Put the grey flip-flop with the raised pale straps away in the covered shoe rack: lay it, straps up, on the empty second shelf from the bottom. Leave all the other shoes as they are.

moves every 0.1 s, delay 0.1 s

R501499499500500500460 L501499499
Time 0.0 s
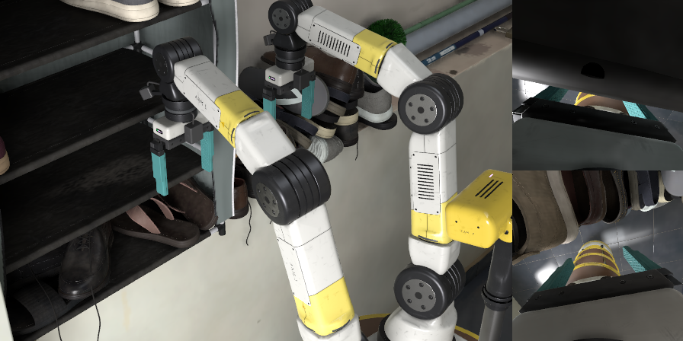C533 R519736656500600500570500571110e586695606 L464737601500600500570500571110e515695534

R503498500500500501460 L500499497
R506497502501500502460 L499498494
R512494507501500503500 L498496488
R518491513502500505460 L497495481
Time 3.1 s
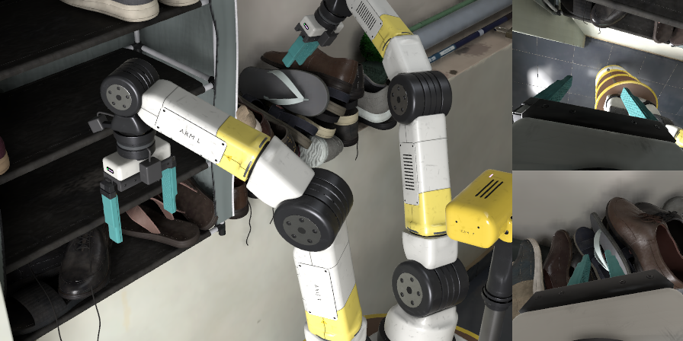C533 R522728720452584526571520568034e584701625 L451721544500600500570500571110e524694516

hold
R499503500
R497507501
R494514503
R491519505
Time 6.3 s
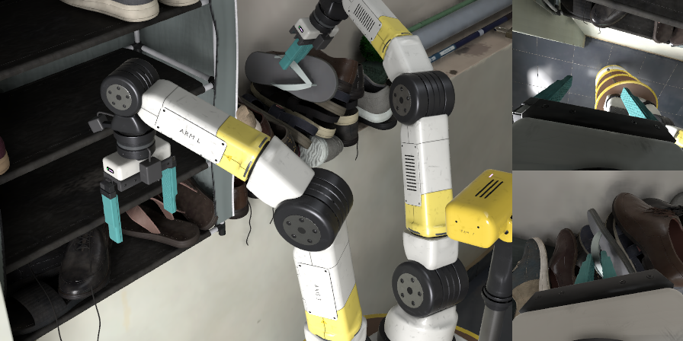C533 R520727715450583526572523566017e586700621 L451721544500600500570500571110e524694516

R509489481
R506494488499500501500
R503497494499500501500
hold
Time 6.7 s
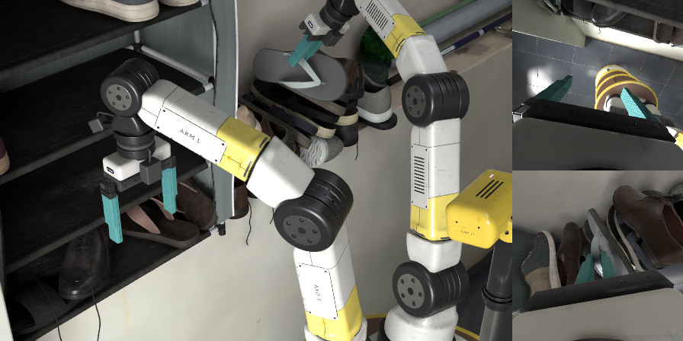C533 R524722707450583525573525564017e590697614 L451721544500600500570500571110e524694516

hold
R503498494
R505496488499501501500
R509492479498502502500
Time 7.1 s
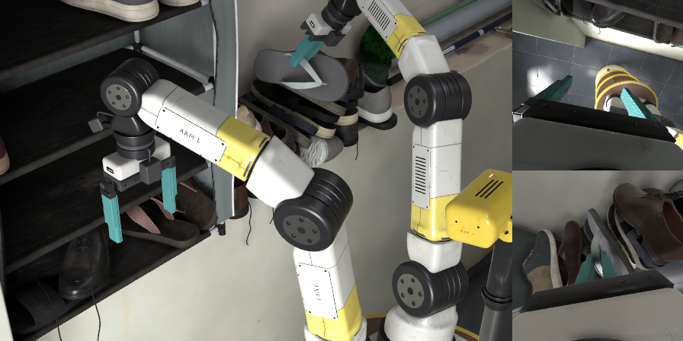C533 R525721705449583524573526564017e591697613 L450721544500600500570500571110e524694516

R512490470497503502500
R515488461496503502500
R518487455496503503500
R518488454495503504500
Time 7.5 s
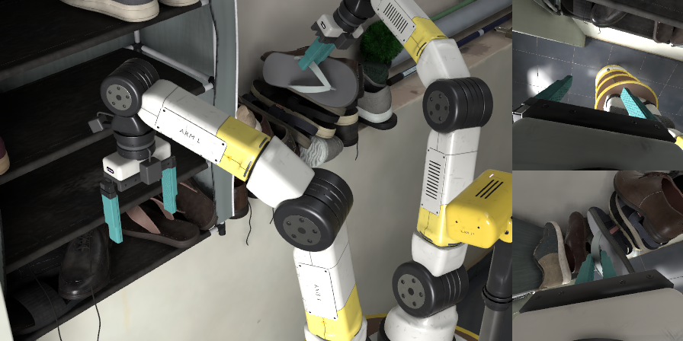C533 R530717691448582522575532559017e598694603 L451721544500600500570500571110e524694516

R517488454495503504500
R515489454495503503500
R514490453494503504500
R512492452494502505500
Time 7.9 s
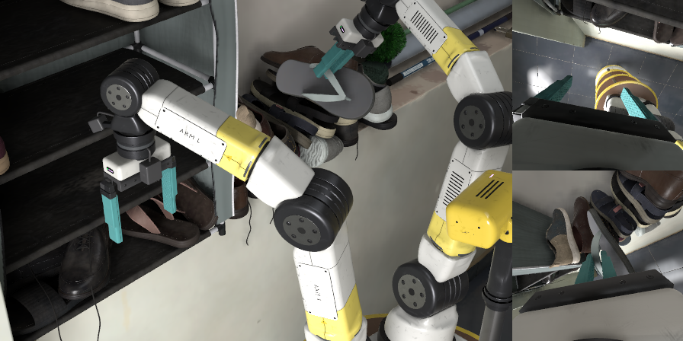C533 R537712671444581519575540552017e610694588 L451721544500600500570500571110e524694516

R509493452494501505500
R504495451494501506500
R500497450493501507500
R496499449492500507500
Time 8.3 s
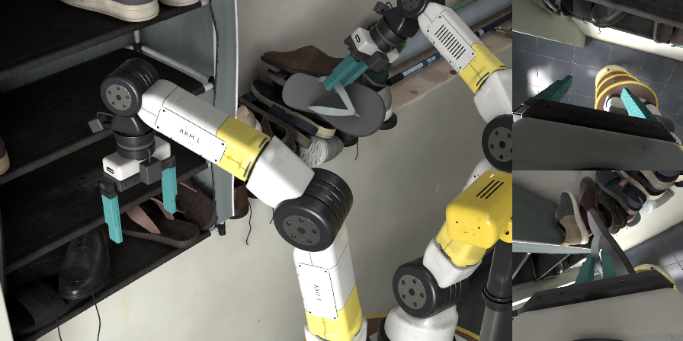C533 R541710649437577514573551546017e621697573 L451721544500600500570500571110e524694516

R491501450492500507500
R485503452493499508500
R481504454493499509500
R476505456492499510500
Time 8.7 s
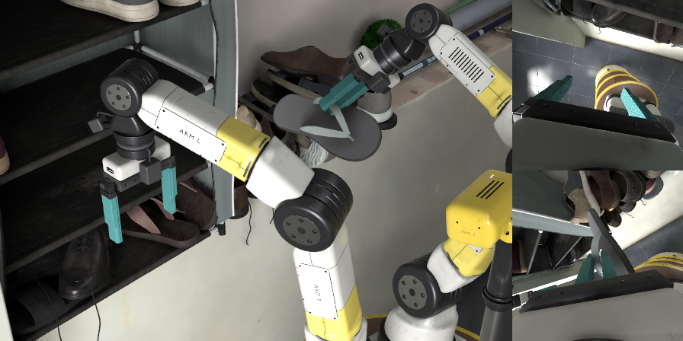C533 R535711627429570505566564539017e629702562 L450721544500600500570500571110e523694517

R472507459492499510500
R467508463493499510500
R464509466493499510500
R461509470493500510500
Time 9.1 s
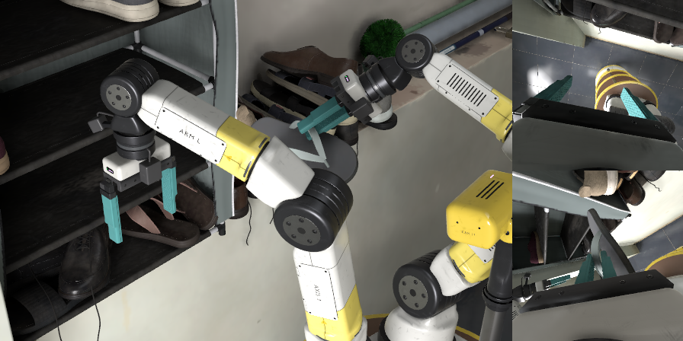C533 R522715610419559496555577531017e635706555 L450721544500600500570500571110e523694517

R459510474493501510500
R457510479493502510500
R456509485494503509500
R455509491494504509500
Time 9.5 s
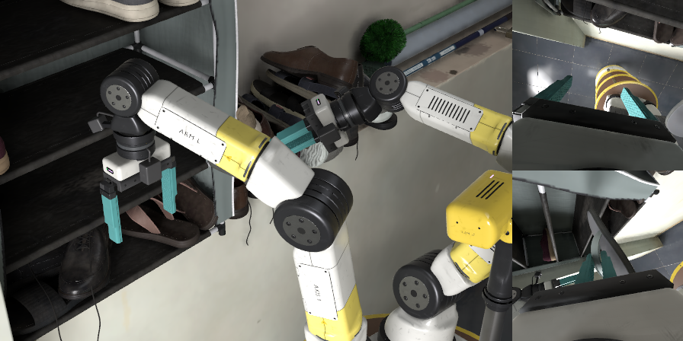C533 R503720599412547492544587521017e635706555 L450721544500600500570500571110e523694517

R455509495494505509500
R455508500495507508500
R455507505495508507500
R455507508495509507500
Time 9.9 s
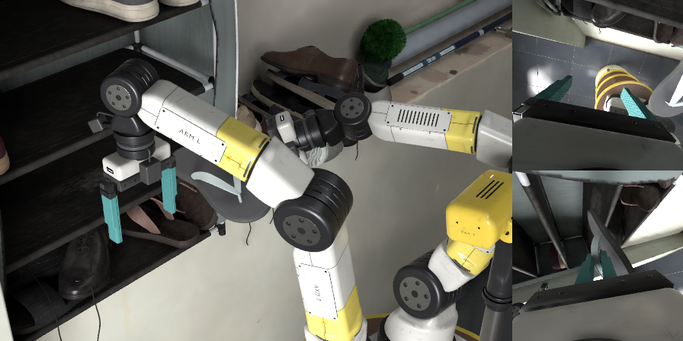C533 R482724597407536497535593510017e629701564 L450721544500600500570500571110e524694516

R455507511496510506500
R455506513496511505500
R456505514496511504500
R458504514497511503500
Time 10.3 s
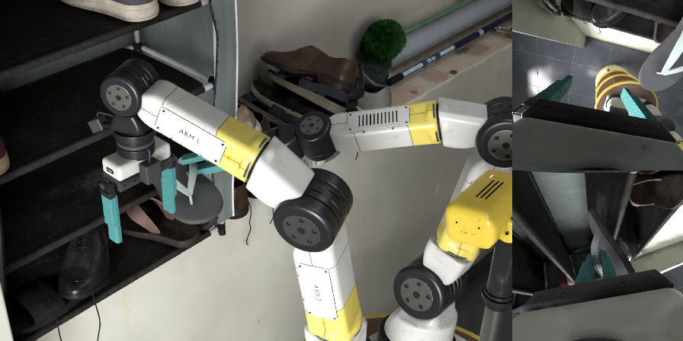C533 R462727601405529509529596498017e615695578 L450721544500600500570500571110e524694516

R460503514497511502500
R463502513497510502500
R466502513497509501500
R467502513497509501500
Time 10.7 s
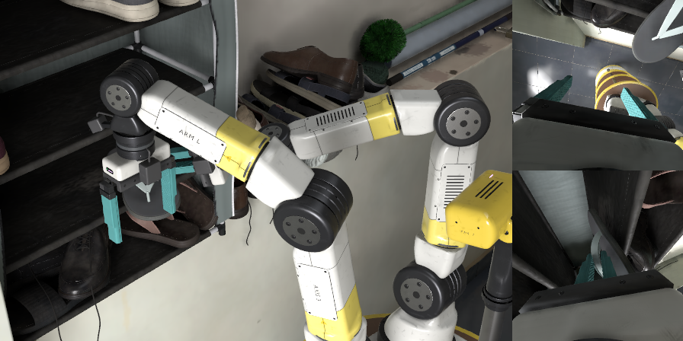C533 R444730607407528523526596489017e596692592 L450721544500600500570500571110e524694516

R467503514498509501500
R469503513498508501500
R471503512498506501500
R474503511499504501500
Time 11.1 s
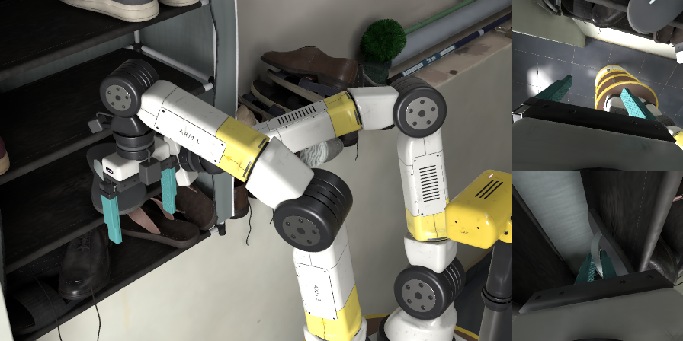C533 R429732613410529534524595482017e578695604 L450722544500600500570500571110e524694516

R477503510e472511516
R482503508
R487504507
R492504504
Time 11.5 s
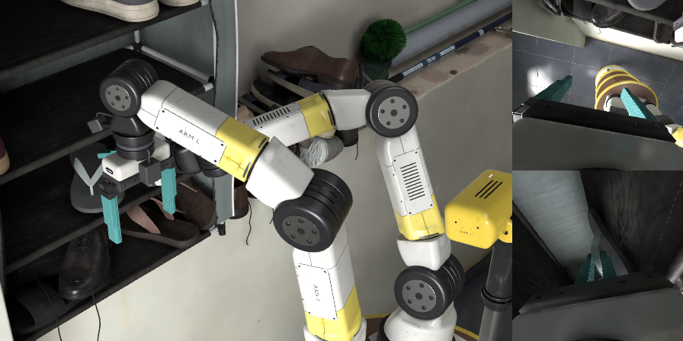C533 R419734617411529536523595480017e566699610 L450722544500600500570500571110e524694516

R496503502
R499503501
R500503501
hold
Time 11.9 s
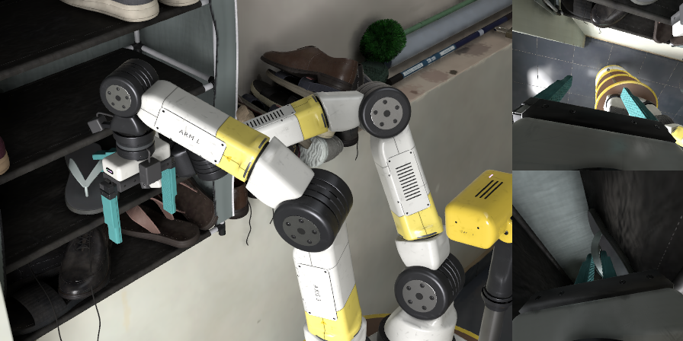C533 R417735617411527536522596482017e562701611 L450721544500600500570500571110e524694516

hold
hold
R501500501498500499515
R501498501498500499514
R501498501
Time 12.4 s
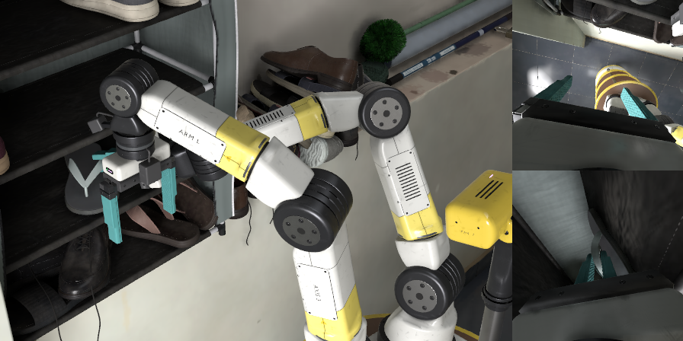C533 R416735617411527536522596481017e562701611 L450721544500600500570500571110e524694516

hold
hold
R503498499
R506497498
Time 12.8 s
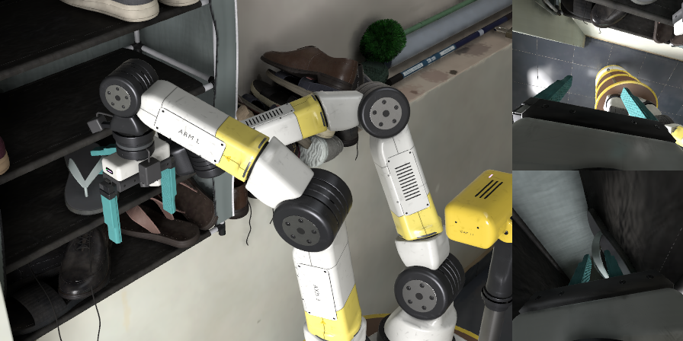C533 R416735618411528536523595480031e562701611 L450721544500600500570500571110e524694516

R510497496
R519495492
R528493488500500500524
R536494485
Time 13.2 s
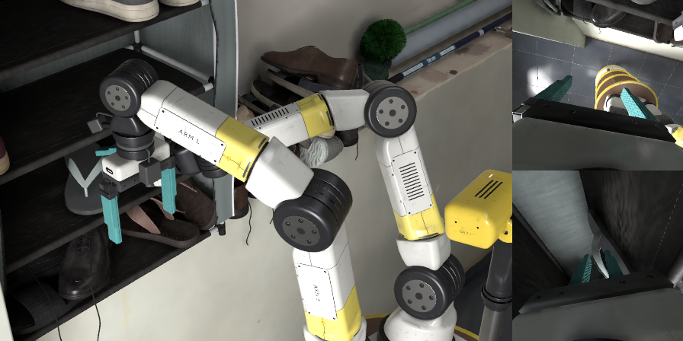C533 R420734616411528536522595480031e566699609 L450722544500600500570500571110e524694516

R542497483
R547498481
R548499480
R547500480
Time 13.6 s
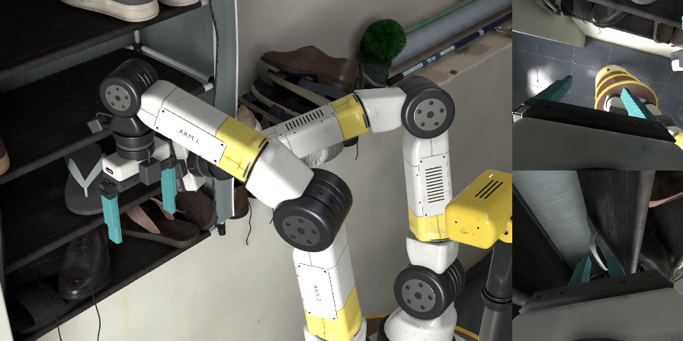C533 R438732609411528536522596480044e584694600 L450721544500600500570500571110e524694516

R543500482
R532500487
R519500492
R509500497
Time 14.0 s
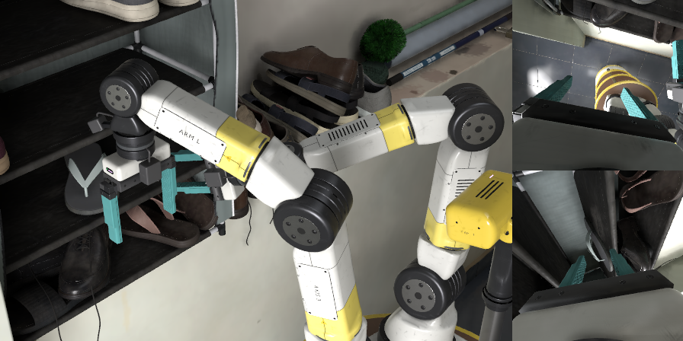C533 R456732601411528536522596480055e602692588 L451721544500600500570500571110e524694516

hold
hold
hold
hold
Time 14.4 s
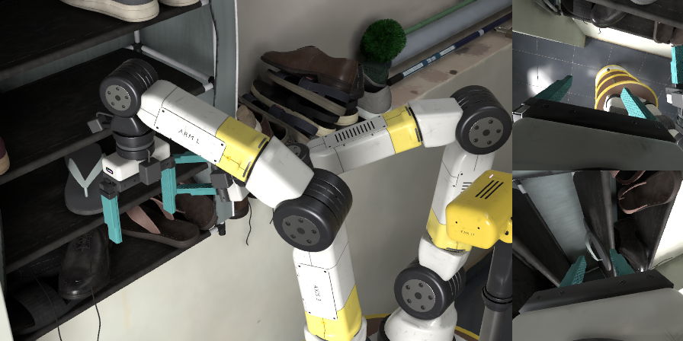C533 R458732601411528536523595480055e604693586 L450721544500600500570500571110e524694516

hold
R502499500
hold
hold
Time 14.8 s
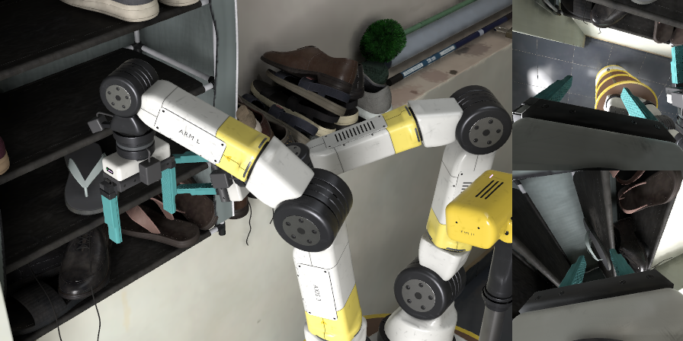C533 R458732601411529536523595480055e604693586 L450721544500600500570500571110e524694516

hold
hold
hold
hold
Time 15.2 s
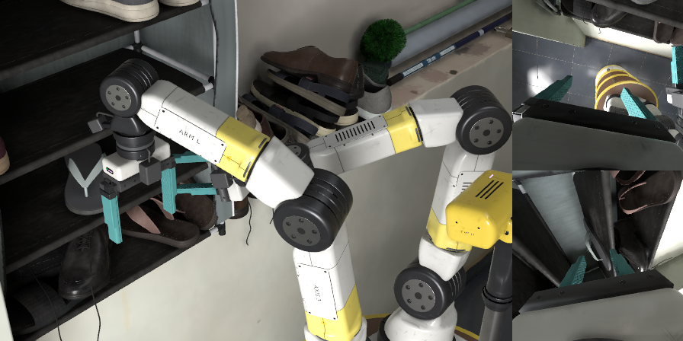C533 R458732601411529536523595480055e604693586 L450721544500600500570500571110e524694516

done
